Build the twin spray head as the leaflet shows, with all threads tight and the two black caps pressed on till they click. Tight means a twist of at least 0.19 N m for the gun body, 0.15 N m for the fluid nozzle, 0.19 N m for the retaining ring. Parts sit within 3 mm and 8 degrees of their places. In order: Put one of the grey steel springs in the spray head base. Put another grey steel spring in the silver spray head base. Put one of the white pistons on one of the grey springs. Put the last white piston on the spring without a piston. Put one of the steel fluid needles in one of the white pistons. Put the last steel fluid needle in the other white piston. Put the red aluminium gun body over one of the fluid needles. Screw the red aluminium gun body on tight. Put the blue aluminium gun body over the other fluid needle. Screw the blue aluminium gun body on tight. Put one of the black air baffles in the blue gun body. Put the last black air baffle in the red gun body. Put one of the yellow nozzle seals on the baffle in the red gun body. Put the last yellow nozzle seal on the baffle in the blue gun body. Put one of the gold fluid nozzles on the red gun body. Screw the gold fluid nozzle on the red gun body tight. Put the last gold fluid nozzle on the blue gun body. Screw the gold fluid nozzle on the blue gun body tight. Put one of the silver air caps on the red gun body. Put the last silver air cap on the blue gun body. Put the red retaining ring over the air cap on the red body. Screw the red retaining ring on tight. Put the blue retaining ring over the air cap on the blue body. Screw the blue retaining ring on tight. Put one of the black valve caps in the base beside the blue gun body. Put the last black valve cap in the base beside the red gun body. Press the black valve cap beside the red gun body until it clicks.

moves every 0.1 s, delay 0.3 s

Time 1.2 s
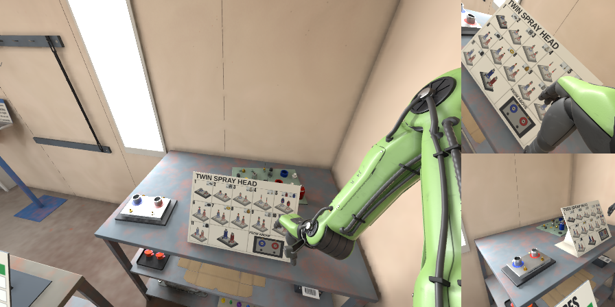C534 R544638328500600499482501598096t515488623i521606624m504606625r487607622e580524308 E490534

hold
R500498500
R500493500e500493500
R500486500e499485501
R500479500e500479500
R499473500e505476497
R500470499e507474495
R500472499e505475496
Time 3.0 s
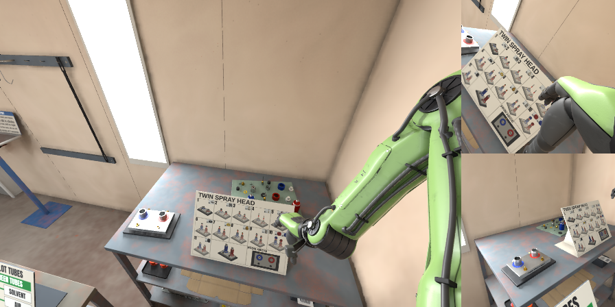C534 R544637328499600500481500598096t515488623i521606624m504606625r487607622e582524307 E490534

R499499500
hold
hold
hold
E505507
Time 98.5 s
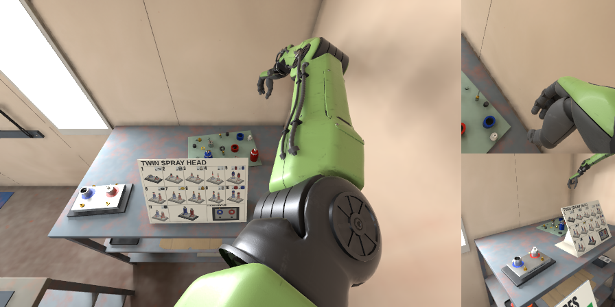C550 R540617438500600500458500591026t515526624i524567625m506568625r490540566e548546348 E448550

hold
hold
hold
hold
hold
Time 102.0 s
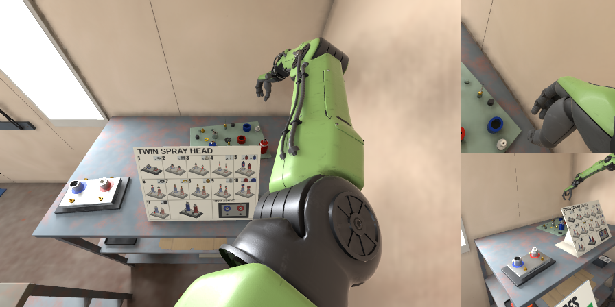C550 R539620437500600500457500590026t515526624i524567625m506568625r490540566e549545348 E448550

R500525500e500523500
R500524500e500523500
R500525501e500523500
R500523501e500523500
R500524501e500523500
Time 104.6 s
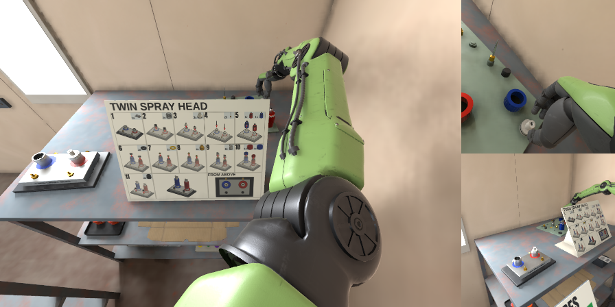C550 R539619437500600500457500590026t515526624i524567625m506568625r490540566e549546348 E448550

hold
hold
hold
Rt500504500i500496500m500495500
hold
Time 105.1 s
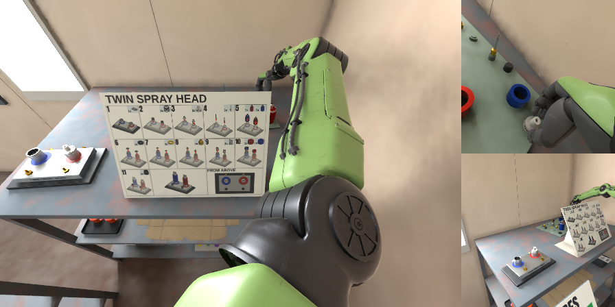C550 R539619437500600500457500590026t515526624i524567625m506568625r490540566e549546348 E448550

Rt500504500m500495500
Rt500504500i499496500m500495500
Rm500495500
Rt500504500i500496500m500495500
Rt500504500i500496500m500495500
Rt500504500i500496500m500495500
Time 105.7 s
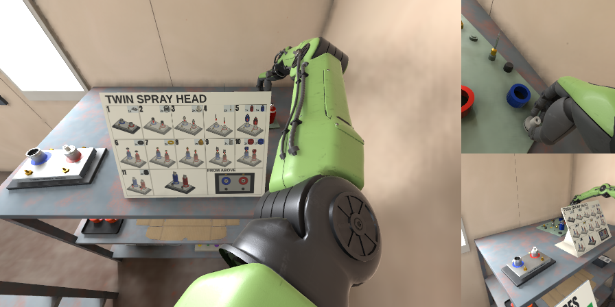C550 R539619437500600499457500590014t515532624i524561625m506560625r490540566e549546348 E448550

Rt500502500i500496500m500494500
Rt500502499i500499500m500499499
Rt501507498i499498499m500498498r500500498
Rt501510497m500498498r500500497
Rm500497498r500500497
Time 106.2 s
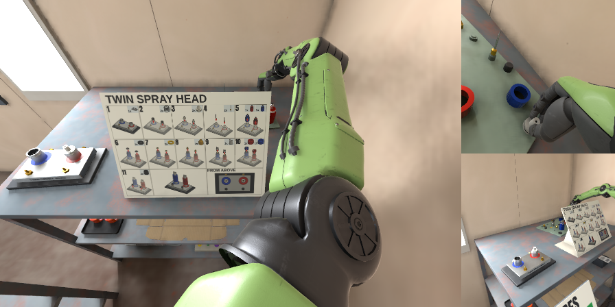C550 R539619437500600500457500590006t515534625i524557626m506554626r490540566e549546348 E448550

Ri499496499m500496498r500500497
Rm500495498r500500497
Rr500500497
hold
Rr500501497
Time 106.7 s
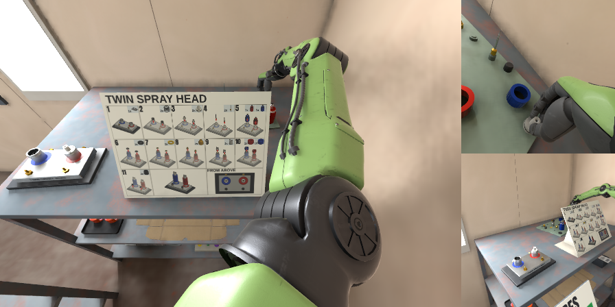C550 R539619437500600500457500590005t515536624i523558626m506555625r490540562e549546348 E448550

R499497500e500497500
R499493500e500492500
R500487499t500508498r500501498e500487500
R500483499e501482500
R500479499e500479500
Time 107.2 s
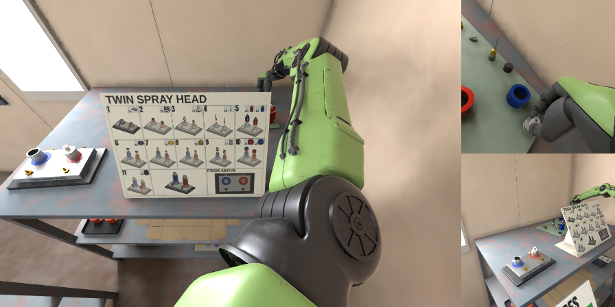C550 R539619437500600499457500590005t515536624i523558626m506555625r490541557e549546348 E448550

R500475500e500478500
R500471500e499477500
R499472499e499477500
R499474499e500477500
R500476499e500477500
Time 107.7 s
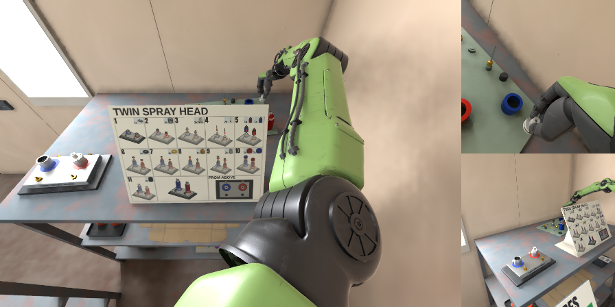C550 R539618437500600499457501590005t515536624i523557626m506555625r490542556e548547348 E448550

R500477499e500477500
R500476499e500477500
R500475499e500477500
R500475499e500477500
R500475499e500477500
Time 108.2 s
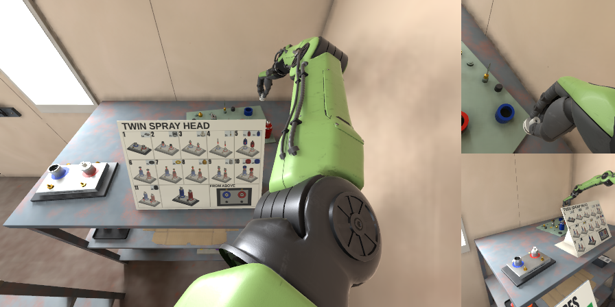C550 R539617437500600499457501590005t515536624i523557626m506555625r490542556e548546348 E448550

R500476499e500477500
R499476499e500477500
R499476499e500477500
R500476499e500477500
R500476499e500477500
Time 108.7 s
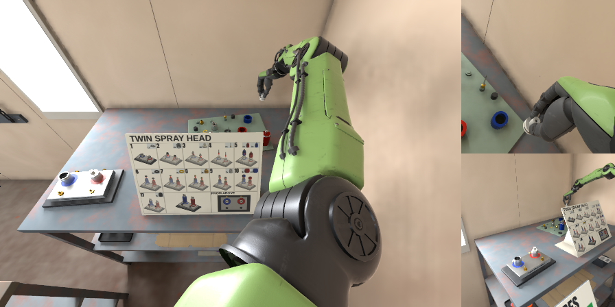C550 R539617437500600499457501590005t515536624i523557626m506555625r490542556e548547348 E448550

R500476499e500477500
R500475499e500477500
R500476499e500477500
R499476499e500477500
R499476499e500477500
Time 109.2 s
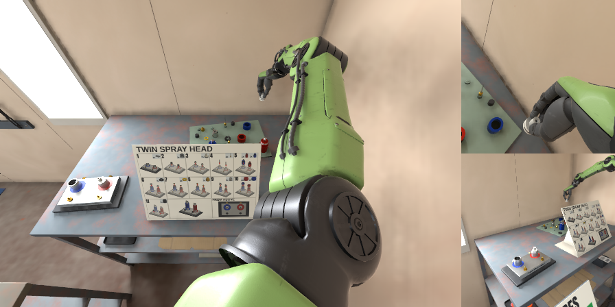C550 R539617437500600499457501590005t515536624i523557626m506555625r490542556e548546348 E448550

R499476499e500477500
R500479499e501477500
R500484499e501479500
R500489499e501486500
R500493500e500493500
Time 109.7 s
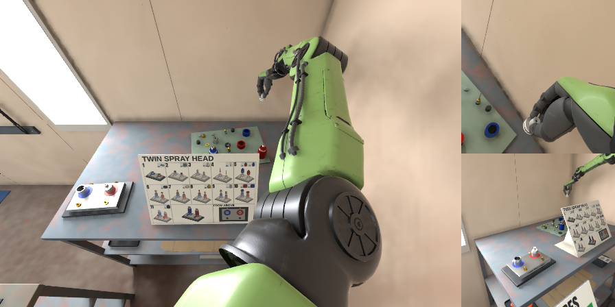C550 R539618437500600499457501590005t515536624i523557626m506555625r490542556e548547348 E448550

R500497500
hold
hold
Rt499508497m500497498r500501500
hold
